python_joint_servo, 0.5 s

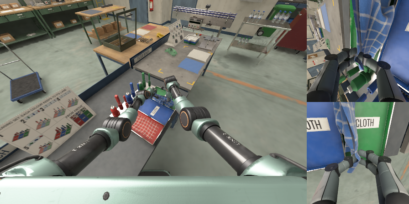R joints 51 -12 31 -19 -75 46, 683 -146 102, 18 -16 -97, 81 -54 24, 0, tips 0 -8 145, 12 8 145, -12 7 145. L joints 43 -15 31 13 -27 -35, 753 -9 102, 68 -36 -64, -53 35 -77, 0, tips 0 7 144, 12 -8 145, -12 -7 145. Torso joints 860. Base. Head 0 52. Camera 131 0 774, 61 0 -79, 0 -100 0
right.servo_j([0.897, -0.214, 0.548, -0.331, -1.309, 0.809])
right.gripper.move(0.000)
right.move_thumb(0.000, -0.008, 0.145)
right.move_index(0.012, 0.008, 0.145)
right.move_middle(-0.012, 0.007, 0.145)
left.servo_j([0.751, -0.269, 0.532, 0.229, -0.477, -0.610])
left.gripper.move(0.000)
left.move_thumb(0.000, 0.007, 0.144)
left.move_index(0.012, -0.008, 0.145)
left.move_middle(-0.012, -0.007, 0.145)
torso.move(0.860)
base.move(0.000, 0.000, 0.000)
head.move(-0.001, 0.908)

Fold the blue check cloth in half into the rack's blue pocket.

right.servo_j([0.841, -0.233, 0.605, -0.309, -1.359, 0.801])
right.move_thumb(0.000, -0.004, 0.143)
right.move_index(0.012, 0.003, 0.143)
right.move_middle(-0.012, 0.003, 0.143)
left.servo_j([0.691, -0.252, 0.644, 0.207, -0.624, -0.599])
left.move_thumb(0.000, 0.004, 0.143)
left.move_index(0.012, -0.003, 0.143)
left.move_middle(-0.012, -0.003, 0.143)
head.move(-0.001, 0.910)
